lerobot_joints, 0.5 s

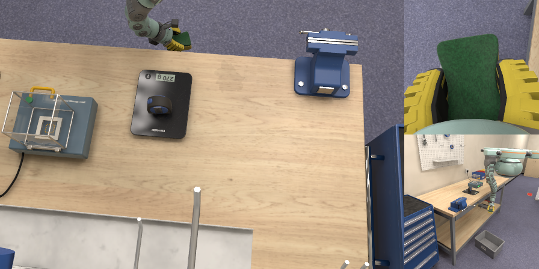R joints 70 -3 17 9 61 -27 0, 162 12 715, 30 56 -77, 89 -45 1, 48. Torso joints 740. Camera 846 -388 1994, -25 17 -95, 64 77 -3
{"j1.pos": 70.2, "j2.pos": -3.0, "j3.pos": 17.3, "j4.pos": 8.6, "j5.pos": 60.6, "j6.pos": -26.7, "j7.pos": -0.1, "grip.pos": 55, "t1.pos": 739.5}

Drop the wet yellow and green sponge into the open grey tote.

{"j1.pos": 71.6, "j2.pos": -2.5, "j3.pos": 17.1, "j4.pos": 8.1, "j5.pos": 59.0, "j6.pos": -26.4, "j7.pos": -1.5, "grip.pos": 52, "t1.pos": 739.3}
